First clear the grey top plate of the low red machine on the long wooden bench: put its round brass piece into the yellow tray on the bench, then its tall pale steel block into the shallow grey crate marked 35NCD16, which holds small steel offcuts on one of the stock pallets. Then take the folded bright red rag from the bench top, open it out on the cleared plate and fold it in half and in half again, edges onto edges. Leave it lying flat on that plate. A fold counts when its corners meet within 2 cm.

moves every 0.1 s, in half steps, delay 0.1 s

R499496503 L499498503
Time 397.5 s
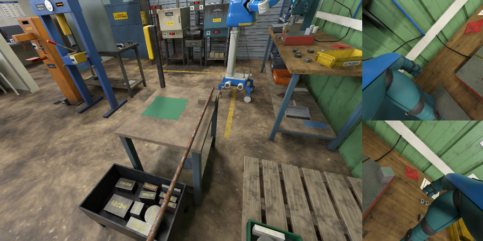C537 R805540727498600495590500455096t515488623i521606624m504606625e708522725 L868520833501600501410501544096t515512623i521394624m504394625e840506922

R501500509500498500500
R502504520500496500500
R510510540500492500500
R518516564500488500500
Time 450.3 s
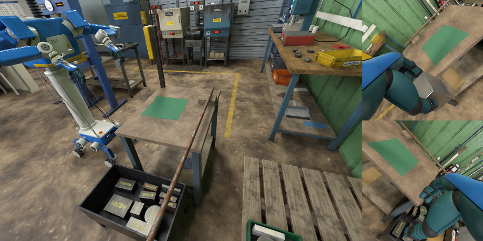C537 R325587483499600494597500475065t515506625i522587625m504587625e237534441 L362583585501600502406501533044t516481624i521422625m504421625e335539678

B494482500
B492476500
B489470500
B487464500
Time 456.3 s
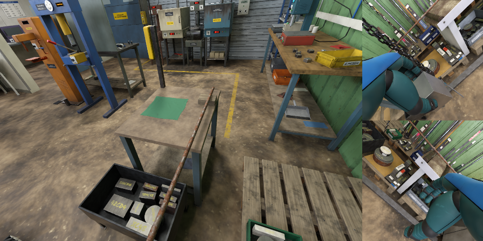C537 R165587211499600494597500476065t515506625i521587625m504587625e076534168 L201583313501600501405501532044t516481624i521422625m504421625e174540405

B502430499
B501432499
B501435500
B501438500
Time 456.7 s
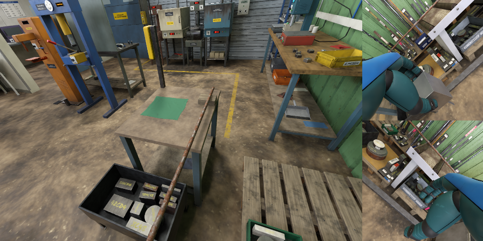C537 R155587182499600494597500475065t515506625i522587625m504587625e066534140 L192583284501600501405501533044t516481624i521422625m504421625e164540377

B502441500
B501446500
B501450500
B501454500
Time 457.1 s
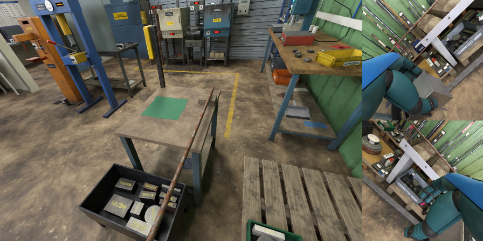C537 R147587158499600494597500476065t515506625i522587625m504587625e058534116 L183583260501600502405501533044t516481624i521422625m504421625e156540353

B501458500
B501462500
B501467500
B501473500
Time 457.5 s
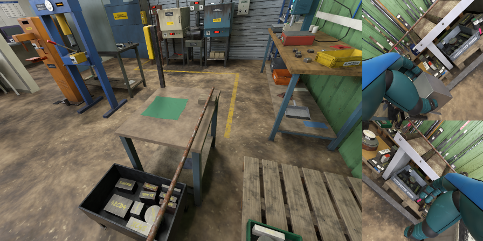C537 R141587142499600494597500476065t515506625i522587625m504587625e052534099 L177583243501600501405501533044t516481624i521422625m504421625e150539336

B500477500
B500483500
B500488500
B500494500
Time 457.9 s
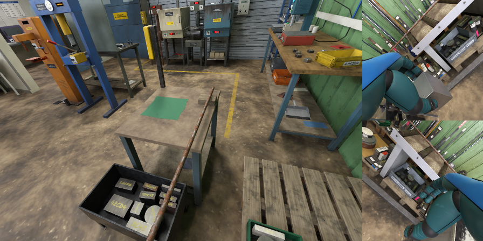C537 R137587132499600494597500476065t515506625i522587625m504587625e049534090 L174583233501600502405501533044t516481624i521422625m504421625e146539327

B501497500
B505495500
B511489500
B516483500
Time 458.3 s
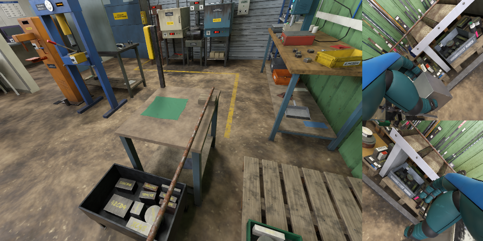C537 R137587131499600494597500476065t515506625i522587625m504587625e048534087 L173583232501600501405501533044t516481624i521422625m504421625e146539325

B522477500
B528471500
B533466500
B537462500
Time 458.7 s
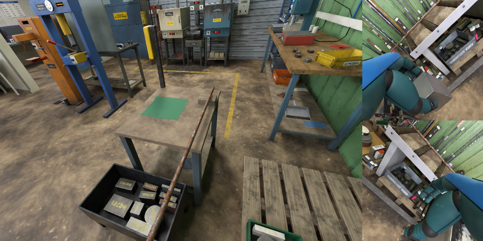C537 R142587119499600494597500475065t515506625i522587625m504587625e053533075 L179583221501600501405501533044t516481624i521422625m504421625e152540312

B541458500
B544455500
B547452500
B549450500
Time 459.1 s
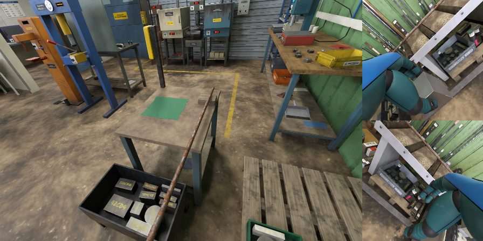C537 R152587096499600494597500475065t515506625i522587625m504587625e063533053 L188583198501600501405501533044t516481624i521422625m504421625e161540290

B551448501
B551448501
B551447500
B550448500
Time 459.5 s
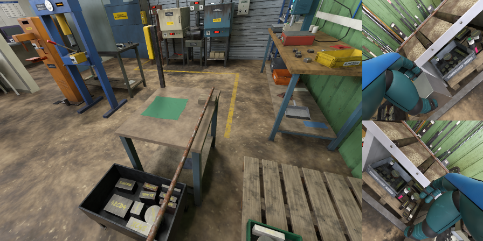C537 R164587069499600494597500476065t515506625i522587625m504587625e075533025 L201583170501600501405501532044t516481624i521422625m504421625e173540263

B549450500
B546453500
B543456500
B540459500
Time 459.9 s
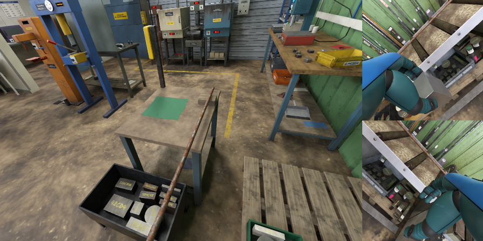C537 R176587041499600494597500476065t515506625i522587625m504587625e087534000 L212583143501600502405501532044t516481624i521422625m504421625e185540236

B535464500
B531468500
B525474500
B519480500
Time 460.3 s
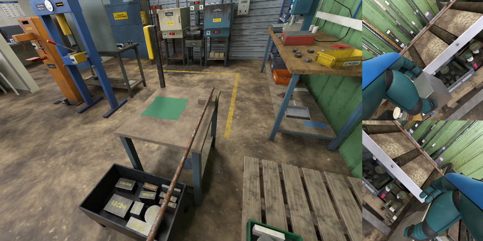C537 R185587021499600494597500476065t515506625i522587625m504587625e096533000 L221583122501600502405501532044t516481624i521422625m504421625e194540216

B514486500
B509491500
hold
hold
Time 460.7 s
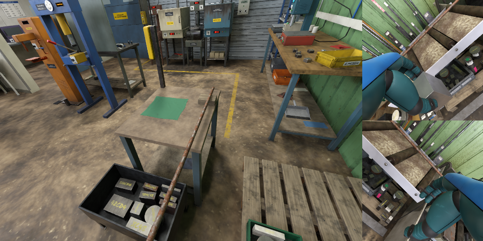C537 R189587012499600494597500476065t515506625i521587625m504587625e100534000 L225583114501600502405501532044t516481624i521422625m504421625e197539208

Lt501472492m501511497
hold
hold
hold
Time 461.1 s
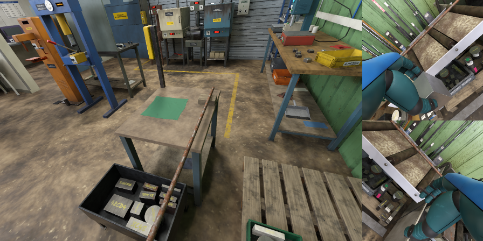C537 R189587013499600494597500476065t515506625i522587625m504587625e100534000 L225583115501600501405501532044t515481624i521422625m505421625e197539207

B501502498
B505509491
B511521479
B517534467
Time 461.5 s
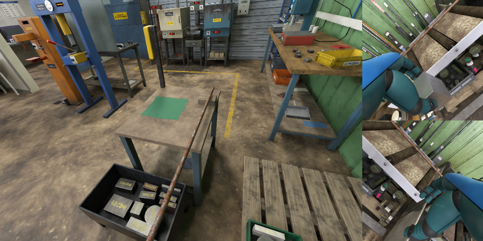C537 R188587012499600494597500475065t515506625i522587625m504587625e099534000 L226583113501600502406501533044t515481624i521422625m505421625e200540207

B523544457
B527550451
B530554446
B531555445
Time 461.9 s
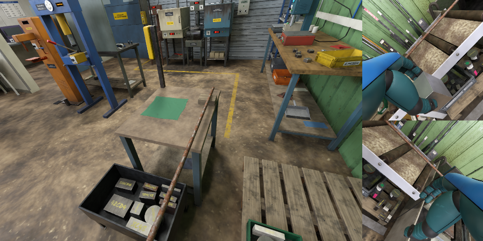C537 R191587015498600495593500464065t515506625i522587625m504587625e099534000 L240583112502600501410501544044t515481624i521422625m505421625e225539208

B530553446
B526546452
B522538460
B516529470
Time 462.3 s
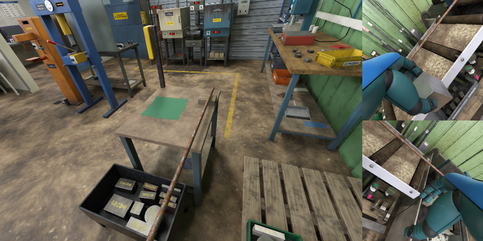C537 R197587020497600494586500450065t515506625i522587625m504587625e099534002 L260583107501600501418501557044t515481624i521422625m505421625e259540203

B509517483
hold
Lt503472492
hold
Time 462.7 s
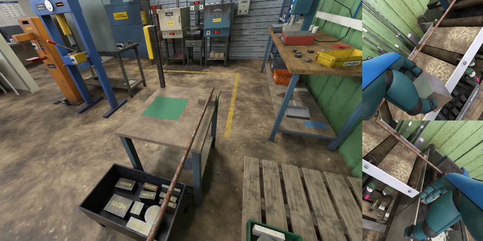C537 R199587020496600495583500445065t515506625i522587625m504587625e099533009 L267583104501600501422500562044t515481624i521422625m505421625e271540199

hold
hold
L504492507
hold
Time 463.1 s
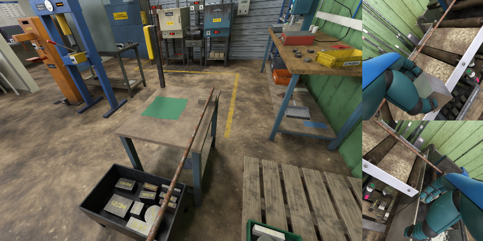C537 R197587019497600495583500445065t515506625i522587625m504587625e099533009 L265583103502600501422501562044t516481624i521422625m505421625e271540200

hold
hold
hold
hold
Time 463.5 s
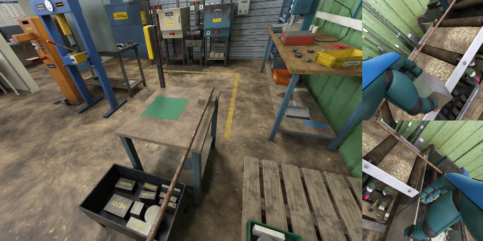C537 R198587020497600495583500445065t515506625i522587625m504587625e100534009 L266583104502600501422501562044t516481624i521422625m505421625e271539200

R496500500 L496492500
R497506502e502512499 L497498502e502508499
R497516502e502522499 L497508502e502516499
R497524502e502530499 L497516502e502524499
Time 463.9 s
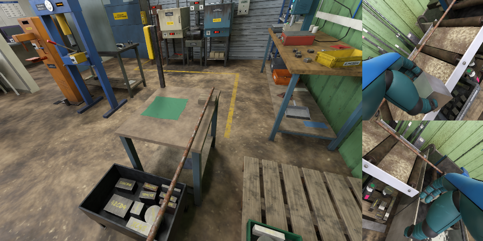C537 R198588020497600495583500445065t515506625i522587625m504587625e100534009 L266584104502600501422501562044t516481624i521422625m505421625e271540200

R497530502e502534499 L497522502e502530499
R497538502e502542499 L497530502e502538499
R497544502e502548499 L497538502e501544497
R496552500e501554502 L496544500e501548497
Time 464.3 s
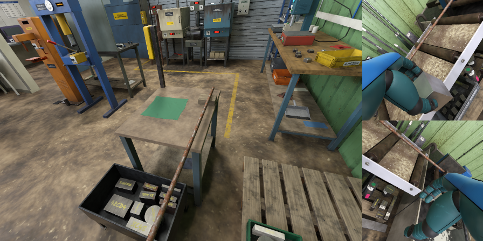C537 R198595020497600495583500445065t515506625i522587625m504587625e100541009 L266590104502600501422501562044t516481624i521422625m505421625e271547201

R497550502e501552502 L496542500e501548497
R497542502e502546499 L496534500e501542497
R497540502e502544499 L497532502e502540499
R496540500e500546500 L497534502e502540499
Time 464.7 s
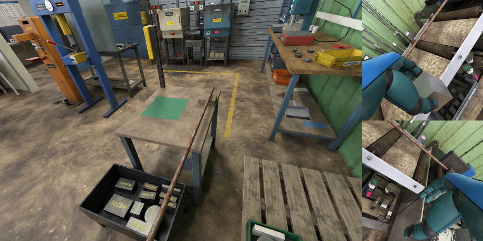C537 R198605020497600495583500445065t515506625i522587625m504587625e100551009 L266601104502600501422501562044t516481624i521422625m505421625e270557200

R496538500e502544499 L497532502e502540499
R497538502e502544499 L497530502e503540498
R497542502e502548499 L497532502e503544498
R497548502e503552501 L498538501e501548497
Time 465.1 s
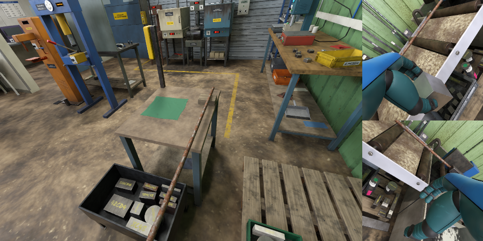C537 R198614020497600495583500445065t515506625i522587625m504587625e100560009 L266610104502600501422501562044t516481624i521422625m505421625e270566201

R497546502e502550499 L497538499e501546497
R497540502e502546499 L496534500e502542496
R497540502e502546499 L497532502e502542499
R496544500e502548499 L497536502e502544499
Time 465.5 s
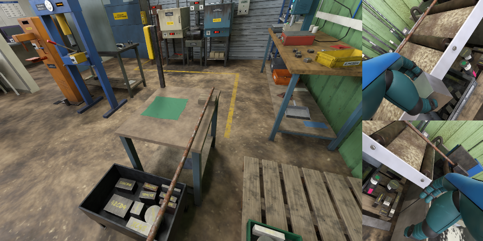C537 R198624020497600495583500445065t515506625i522587625m504587625e100570009 L266620104502600501422501562044t516481624i521422625m505421625e270575200

R497546502e500550500 L497538502e502546499
R497544502e502548499 L497536502e501544497
R497542502e502548499 L497534502e502542499
R497544499e502548499 L497534502e501544497
